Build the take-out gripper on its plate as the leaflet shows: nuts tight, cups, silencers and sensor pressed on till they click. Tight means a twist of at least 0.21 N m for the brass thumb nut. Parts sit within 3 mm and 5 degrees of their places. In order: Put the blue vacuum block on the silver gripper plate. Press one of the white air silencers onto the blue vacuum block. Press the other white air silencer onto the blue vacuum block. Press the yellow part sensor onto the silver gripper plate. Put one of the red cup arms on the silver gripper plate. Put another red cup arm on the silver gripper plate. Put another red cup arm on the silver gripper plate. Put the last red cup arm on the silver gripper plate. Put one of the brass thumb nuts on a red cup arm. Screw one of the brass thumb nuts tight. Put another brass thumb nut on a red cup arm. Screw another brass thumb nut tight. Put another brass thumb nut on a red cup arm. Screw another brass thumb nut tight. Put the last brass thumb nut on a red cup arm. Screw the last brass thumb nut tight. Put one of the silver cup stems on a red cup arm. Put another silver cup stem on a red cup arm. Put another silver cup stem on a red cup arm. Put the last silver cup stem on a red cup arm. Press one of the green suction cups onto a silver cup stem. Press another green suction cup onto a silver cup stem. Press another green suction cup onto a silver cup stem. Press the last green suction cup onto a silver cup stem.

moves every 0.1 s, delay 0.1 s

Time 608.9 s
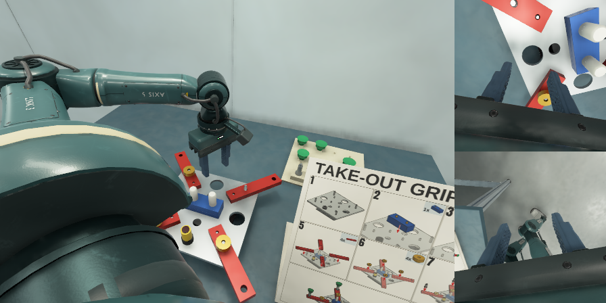C540 R621591195501600500495500400061e587540127 L498602353500600500433500426052e424542342 E550540

L555505485500452499500e550526524
L555506485500453499500
L556506485500453500500
L555506486500453500500
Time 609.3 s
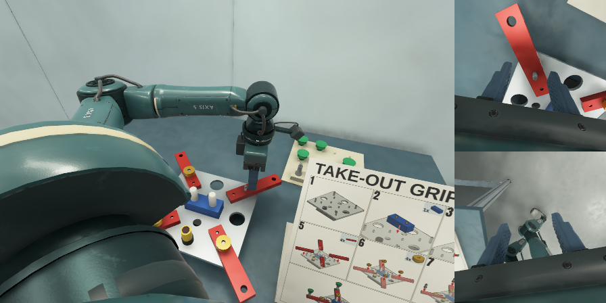C540 R621591195501600500495500400061e587540127 L523605347500600500499500400052e448554351 E550540

L554506487501453500500
L553507486501453500500
L552510486500454499500
L546517487500459499500
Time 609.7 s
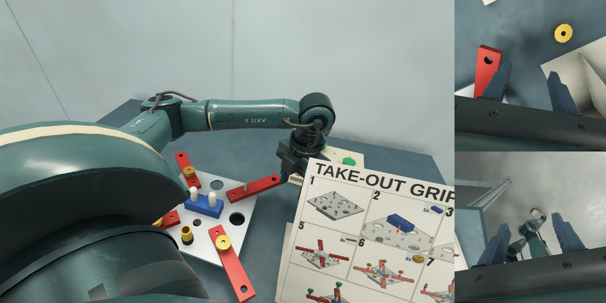C540 R621591195501600500495500400061e587540127 L547608341499600500565500424052e472562351 E550540

L538522489501466499500
L523523493501479499500
L510520497500490500500
L502512500
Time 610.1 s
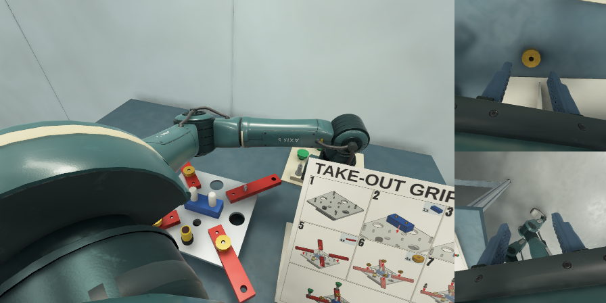C540 R621591195501600500496500400061e587540127 L558618338499600500587501451052e483568347 E550540

L500504500
hold
hold
L500505502
L501511504
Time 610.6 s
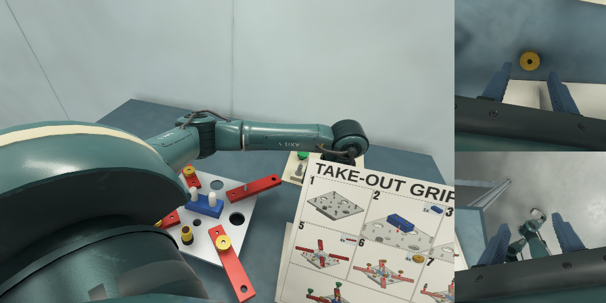C540 R621591195501600500495500400061e587540127 L558619338500600500587501451052e483568347 E550540

L501516503
L500518502
L500516501
L500512500
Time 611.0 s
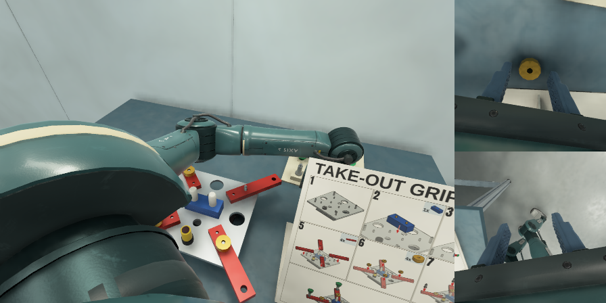C540 R621591195501600500495500400061e587540127 L558626339499600500587501451052e483571346 E550540

hold
L500501500
L500500500500500499460
L500500500500500499460
